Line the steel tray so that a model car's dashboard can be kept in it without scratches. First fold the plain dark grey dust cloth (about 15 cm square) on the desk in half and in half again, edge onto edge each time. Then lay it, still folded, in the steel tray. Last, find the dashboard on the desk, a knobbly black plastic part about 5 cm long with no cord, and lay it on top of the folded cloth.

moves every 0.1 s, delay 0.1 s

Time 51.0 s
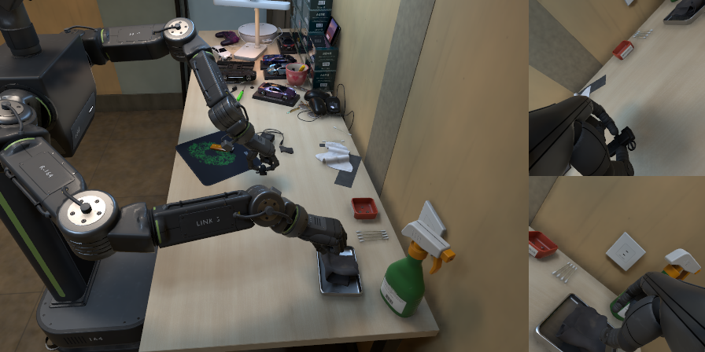C540 R535651373531595500595469498014t512521605i513558605m506537562r492534555l482532550e427612354 L498662449499600500400499503010t514477591i515447592m505462553r492465547l482465543e438592512

L502521492500501499500
L501516497
L500511500e499514498
Le500512499
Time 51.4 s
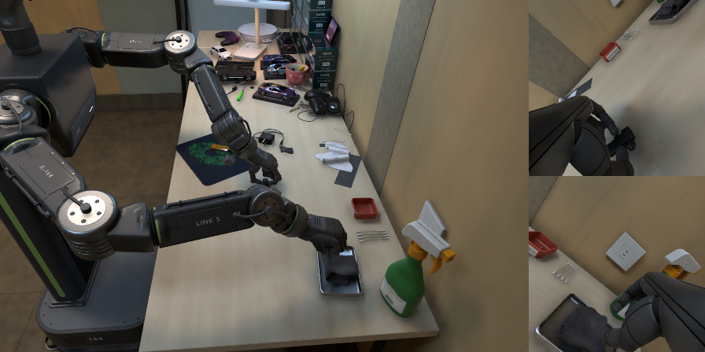C540 R535651373531595500595469498014t512521605i513558605m506537562r492534555l482532550e427612354 L500669444500600500400500506010t514477591i515447592m505462553r492465547l482465543e439598506

L499502501
hold
hold
hold
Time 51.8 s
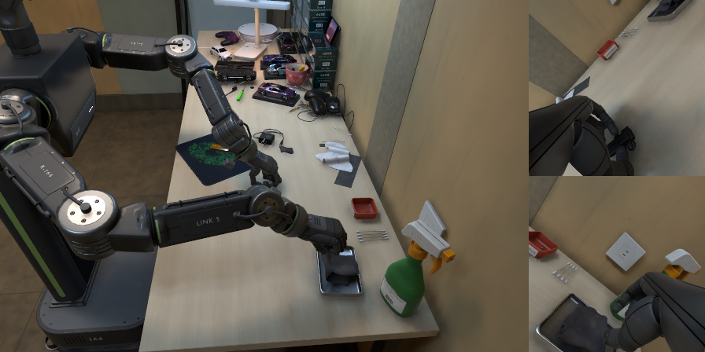C540 R535651373531595500595469498014t512521605i513558605m506537562r492534555l482532550e427612354 L500671444500600500400500506010t514477591i515447592m505462553r492465547l482465543e439601506

hold
hold
L499499502
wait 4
Rt500497500i500505501
Rt500487501i499515502
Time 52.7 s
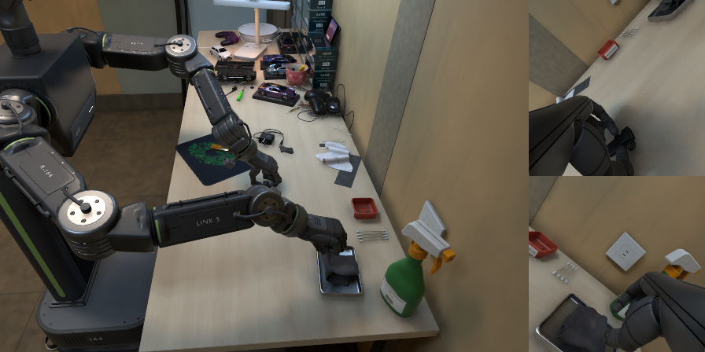C540 R535651373531595500595469498014t512521605i513558605m506537562r492534555l482532550e427612354 L500671444500600500400500506010t514477591i515447592m505462553r492465547l482465543e439600507

Rt500476500i500525500
Rt500473499i500525498
Rt500480498i501517497
Rt500489498
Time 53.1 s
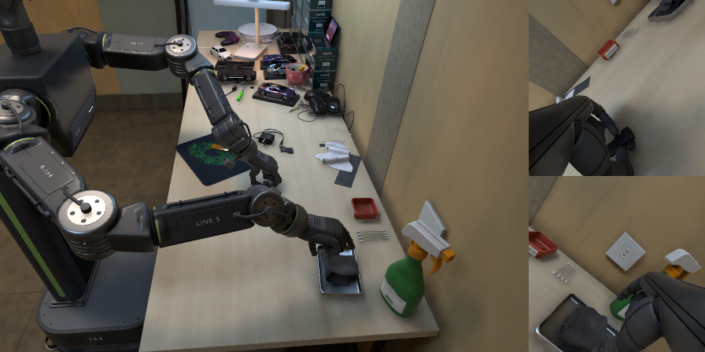C540 R535651373531595500595469498052t512497605i512584605m506537562r492534555l482532550e427612354 L500671444500600500400500506010t514477591i515447592m505462553r492465547l482465543e439600507

hold
hold
R497499504t500503501i500497501 Lt500496498i501506497r500499499
R495499508500500501500t501508501i500492501 Lt500499499i500502499r500499500
R491499516500500502500t501511497i500489496 Lt500501500i500499500r500501500
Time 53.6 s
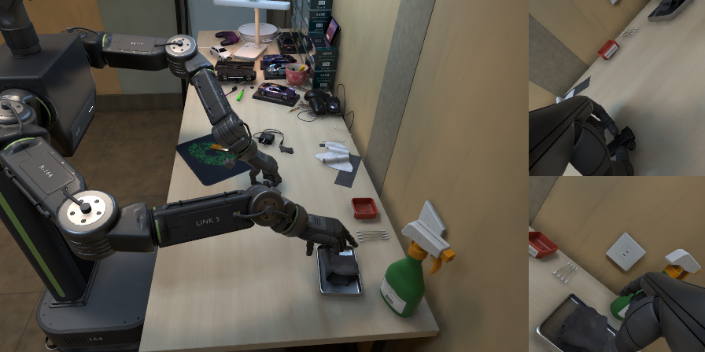C540 R535651373531595500595469498059t512491604i513587604m506537562r492534555l482532550e427612354 L500671444500600500400500506010t514477591i515447592m505462553r492464547l482465543e439600507

R487498524500500504500t500512492i500488491 Lt500502500r500501500
R483498532500500505500t500511487i500489486e502497501 Lt500503500i500498500
R481498537500500506500t500510489i500490490 Lt499506500i499493500m500501503r500500502l500501502
R480498539500500506500t500504499i500497500 L498495501i499492500m500500505r500501505l500501503
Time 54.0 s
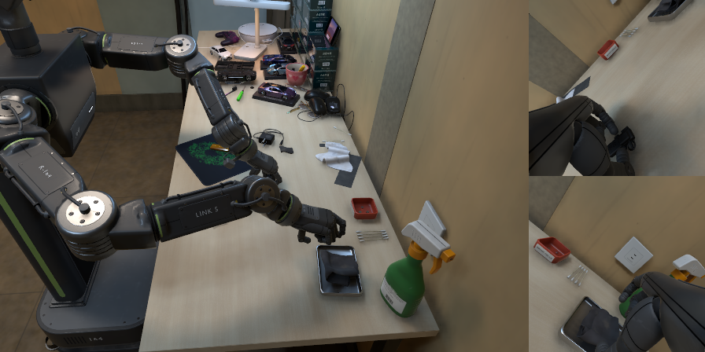C540 R530651383526596499596474498032t513508593i513569592m506537562r492534555l482532550e426611353 L500671444500600500400500506015t514481591i515444592m505462553r492465548l482465543e439601507

R479498540500500506500t500515497i501487497m500500498r500500498l500501499 L498491501t499503500m500500505l501502503
R479499541500500506500t500502498i501498499m499500500r500500501l500500501 L498482503m500500505l501501504
R479499541501500506500t500499496i500501497r500500501l500500501 L497475507m500501504r500500502
R479499542501499506500t500497498i500504499r500500501l500500501 L493468517m500501504r500500502l500500503
